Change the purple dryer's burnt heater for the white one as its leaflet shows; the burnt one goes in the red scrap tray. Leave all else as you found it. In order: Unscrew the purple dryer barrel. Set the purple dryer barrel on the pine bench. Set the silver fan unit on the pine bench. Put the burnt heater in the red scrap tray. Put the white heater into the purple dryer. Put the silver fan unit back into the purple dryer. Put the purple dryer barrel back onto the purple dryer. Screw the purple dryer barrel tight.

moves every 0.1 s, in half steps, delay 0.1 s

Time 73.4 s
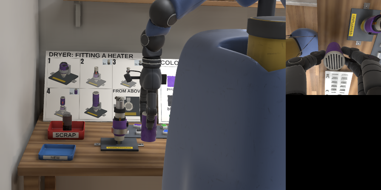C514 R510611619500600500493500600038t500469676i515530677m485531677e601462633

R463422538502504499500e504472473
R460418540500506500500e502472470
R460416543500506500500
R459418544502506499500
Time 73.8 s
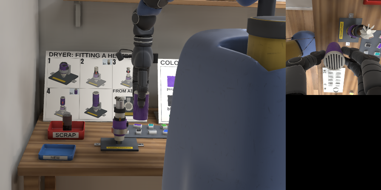C514 R503594627500600500497500600038t500469676i515529677m485531677e603457628

R455426547502506499500
R449436552502506499500
R444458558502506499500
R444482558502506499500
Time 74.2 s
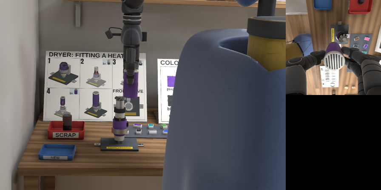C514 R493579639501600500501500600038t500469676i515529677m485531677e599453622

R462504542502506499500
R481514518
R494510502
hold
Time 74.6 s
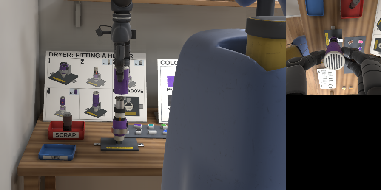C514 R486580647502600500504500600038t500469676i515529677m485531677e590455623

R499498496501500502500
hold
R499500498
R497504497
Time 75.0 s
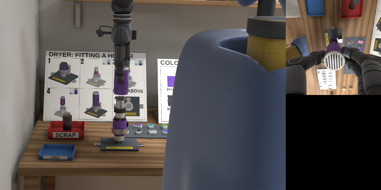C514 R486580647501600500504500600038t500469676i515529677m485531677e591456623

R497510497
R497514497
R499516498
R499520498
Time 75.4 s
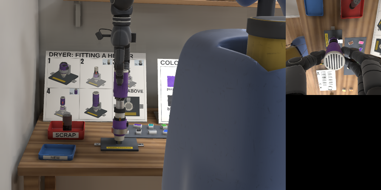C514 R486583647501600500504500600038t500469676i515529677m485531677e590457624

R500528497
R499536496
R499542496e484518515
R500546497e484520515
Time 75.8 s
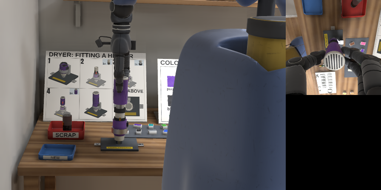C514 R486590647501600500504500600038t500469676i515529677m485531677e589460627

R499544498e487524519
R499538498e488524520
R499532498e490522519
R499522496
